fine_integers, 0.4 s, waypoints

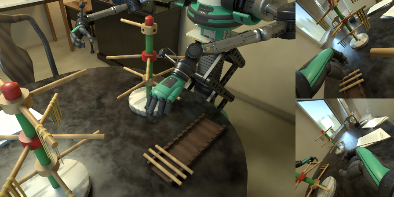R 638 -249 220, -11 96 -27, 99 11 1, 30, tips 15 24 124, 24 69 126, 6 69 125, -10 40 67, -21 39 59. L 684 299 169, 25 3 -97, -96 -11 -25, 16, tips 15 -32 124, 24 -62 125, 6 -63 125, -10 -40 66, -22 -39 60. Base. Camera 1019 674 627, -50 -61 -61, -78 63 0
63785,-24893,21966,-13090,-14751,-10018,3034,1466,2388,12444,2375,6943,12557,625,6903,12548,-974,4021,6653,-2091,3867,5943,68357,29857,16910,-21919,19596,-2451,1572,1509,-3169,12388,2382,-6215,12503,620,-6266,12488,-991,-4012,6578,-2166,-3887,5974,0,0,0

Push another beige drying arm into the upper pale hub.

63782,-24918,22002,-13086,-14756,-10027,2989,1459,2399,12444,2368,6887,12578,624,6920,12554,-981,4023,6658,-2129,3925,5924,66323,35947,4304,-21923,19579,-2546,1598,1515,-3187,12413,2385,-6261,12505,585,-6284,12552,-1047,-4017,6594,-2083,-3912,5921,-8,10,1
